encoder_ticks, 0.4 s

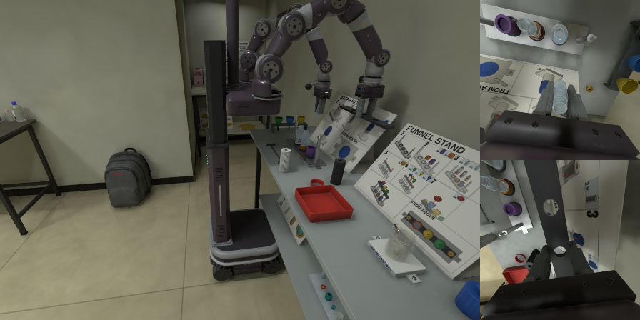R joints 8 28 21 91 0 41 81, 477 -251 249, 0 0 -100, 100 1 0, 38. L joints -28 26 31 93 -1 30 29, 406 10 195, 1 1 -100, 0 100 1, 26. Torso joints 830. Base. Camera -199 -1138 533, 14 88 -46, 99 -15 0
2143,2361,2283,3078,2045,2516,2972,38,1732,2339,2399,3109,2034,2391,2374,26,830,0,0,2048

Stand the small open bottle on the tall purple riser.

2144,2361,2283,3078,2046,2517,2972,29,1572,2360,2398,3090,2046,2392,2524,16,830,0,0,2048
